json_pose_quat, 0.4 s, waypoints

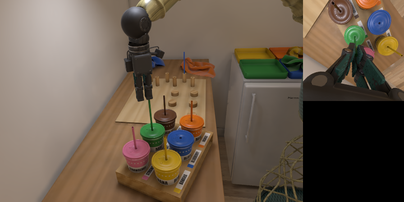R 754 215 1086, 0 0 -100, -47 88 0, 5. Camera 555 854 1438, 23 -84 -49, -97 -22 -8
{"arm": {"position": [0.754, 0.215, 1.086], "rotation": [0.000, 0.241, -0.970, 0.001], "gripper": 0.005}}

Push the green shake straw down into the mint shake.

{"arm": {"position": [0.754, 0.215, 1.075], "rotation": [0.001, 0.243, -0.970, 0.000], "gripper": 0.000}}
